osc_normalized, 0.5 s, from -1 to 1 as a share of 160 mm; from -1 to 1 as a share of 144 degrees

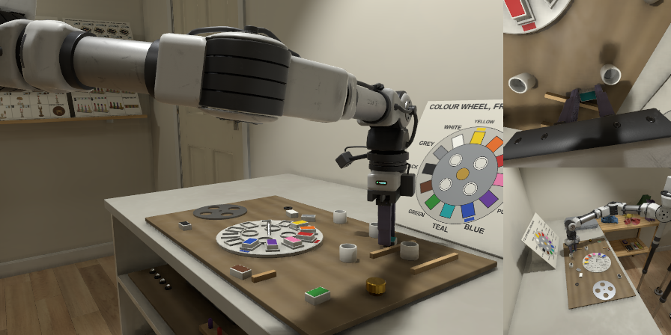R 829 -133 30, 0 0 -100, 82 57 0, 29. Base. Camera 285 -664 273, 45 88 -15, 89 -46 -3

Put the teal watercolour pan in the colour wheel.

[-0.185, 0.115, 0.203, 0.000, 0.000, -0.027, 1.00, 0.000, 0.000, 0.000]
